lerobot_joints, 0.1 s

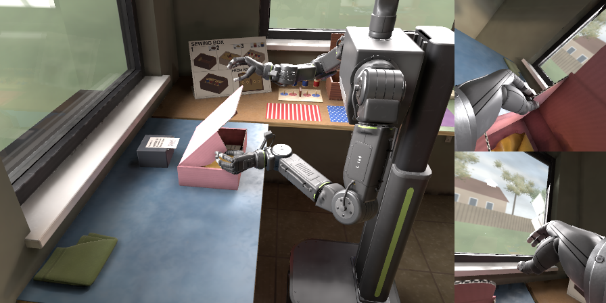R joints 19 56 -41 140 146 66 -70, 503 -195 298, 86 26 -44, 51 -45 73, 42, tips 12 12 105, 18 67 105, 3 66 105, -11 67 102, -23 69 91. L joints 1 22 -44 111 109 64 -5, 498 129 137, 94 -35 0, -35 -94 1, 1, tips 13 -30 105, 19 -44 106, 4 -44 105, -11 -40 102, -23 -40 92. Torso joints 727. Base. Camera 295 1093 753, 15 -84 -52, -98 -17 -1
{"right_j1.pos": 19.0, "right_j2.pos": 56.4, "right_j3.pos": -41.1, "right_j4.pos": 139.9, "right_j5.pos": 145.8, "right_j6.pos": 66.3, "right_j7.pos": -70.4, "right_grip.pos": 52, "right_thumb_x.pos": 12.3, "right_thumb_y.pos": 12.0, "right_thumb_z.pos": 104.6, "right_index_x.pos": 17.6, "right_index_y.pos": 66.8, "right_index_z.pos": 105.2, "right_middle_x.pos": 3.5, "right_middle_y.pos": 66.3, "right_middle_z.pos": 105.3, "right_ring_x.pos": -10.8, "right_ring_y.pos": 67.4, "right_ring_z.pos": 102.4, "right_little_x.pos": -23.2, "right_little_y.pos": 68.5, "right_little_z.pos": 91.3, "left_j1.pos": 0.6, "left_j2.pos": 22.4, "left_j3.pos": -43.7, "left_j4.pos": 111.0, "left_j5.pos": 109.0, "left_j6.pos": 64.2, "left_j7.pos": -5.4, "left_grip.pos": 1, "left_thumb_x.pos": 12.9, "left_thumb_y.pos": -30.3, "left_thumb_z.pos": 104.6, "left_index_x.pos": 18.6, "left_index_y.pos": -43.7, "left_index_z.pos": 106.0, "left_middle_x.pos": 3.7, "left_middle_y.pos": -44.3, "left_middle_z.pos": 104.7, "left_ring_x.pos": -10.8, "left_ring_y.pos": -39.8, "left_ring_z.pos": 101.9, "left_little_x.pos": -23.3, "left_little_y.pos": -40.0, "left_little_z.pos": 92.0, "t1.pos": 727.5, "forward.pos": 0.0, "left.pos": 0.0, "turn_left.pos": 0.0}

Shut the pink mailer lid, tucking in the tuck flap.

{"right_j1.pos": 29.1, "right_j2.pos": 52.2, "right_j3.pos": -46.1, "right_j4.pos": 141.1, "right_j5.pos": 153.9, "right_j6.pos": 71.1, "right_j7.pos": -88.6, "right_grip.pos": 52, "right_thumb_x.pos": 12.4, "right_thumb_y.pos": 11.5, "right_thumb_z.pos": 104.7, "right_index_x.pos": 17.8, "right_index_y.pos": 66.8, "right_index_z.pos": 105.2, "right_middle_x.pos": 3.5, "right_middle_y.pos": 66.6, "right_middle_z.pos": 105.0, "right_ring_x.pos": -10.8, "right_ring_y.pos": 67.6, "right_ring_z.pos": 102.4, "right_little_x.pos": -23.3, "right_little_y.pos": 68.6, "right_little_z.pos": 91.3, "left_j1.pos": 0.6, "left_j2.pos": 22.5, "left_j3.pos": -43.7, "left_j4.pos": 111.0, "left_j5.pos": 109.0, "left_j6.pos": 64.2, "left_j7.pos": -5.4, "left_grip.pos": 0, "left_thumb_x.pos": 13.1, "left_thumb_y.pos": -34.3, "left_thumb_z.pos": 103.5, "left_index_x.pos": 17.3, "left_index_y.pos": -39.2, "left_index_z.pos": 104.1, "left_middle_x.pos": 3.7, "left_middle_y.pos": -42.6, "left_middle_z.pos": 104.0, "left_ring_x.pos": -10.5, "left_ring_y.pos": -39.2, "left_ring_z.pos": 101.7, "left_little_x.pos": -23.4, "left_little_y.pos": -40.4, "left_little_z.pos": 92.0, "t1.pos": 727.4, "forward.pos": -0.2, "left.pos": -0.1, "turn_left.pos": 0.0}
